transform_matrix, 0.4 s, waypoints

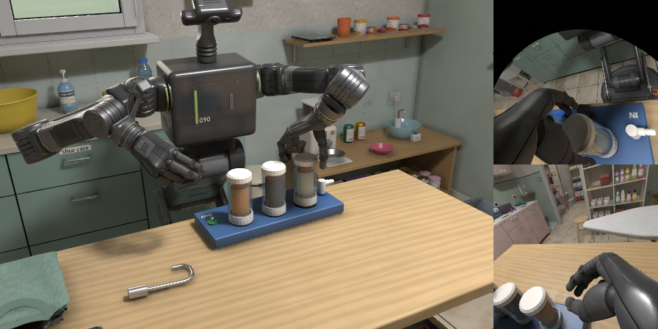R 523 -212 186, 0 77 -64, 100 0 0, 6, tips 15 36 124, 24 58 126, 6 58 126, -10 41 66, -22 39 59. L 508 69 148, 0 -1 -100, 84 54 -1, 80, tips 15 1 124, 24 -94 126, 6 -94 126, -10 -40 66, -22 -39 60. Camera 1400 -473 576, -85 37 -39, 41 91 -3
right matrix: 0.002 1.000 0.003 0.523 0.641 -0.004 0.767 -0.212 0.767 0.001 -0.641 0.186; gripper: 0.006; thumb: 0.015 0.036 0.124; index: 0.024 0.058 0.126; middle: 0.006 0.058 0.126; ring: -0.010 0.041 0.066; little: -0.022 0.039 0.059
left matrix: -0.542 0.840 -0.004 0.508 0.840 0.542 -0.012 0.069 -0.007 -0.010 -1.000 0.148; gripper: 0.080; thumb: 0.015 0.001 0.124; index: 0.024 -0.094 0.126; middle: 0.006 -0.094 0.126; ring: -0.010 -0.040 0.066; little: -0.022 -0.039 0.060

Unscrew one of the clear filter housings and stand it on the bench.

right matrix: 0.003 1.000 0.002 0.523 0.642 -0.003 0.767 -0.212 0.767 -0.001 -0.642 0.185; middle: 0.006 0.058 0.125; ring: -0.010 0.040 0.067; little: -0.021 0.039 0.060
left matrix: -0.499 0.867 -0.003 0.508 0.867 0.499 0.001 0.069 0.003 -0.002 -1.000 0.143; gripper: 0.079; thumb: 0.015 -0.002 0.124; index: 0.024 -0.093 0.126; middle: 0.006 -0.092 0.126; little: -0.021 -0.039 0.059
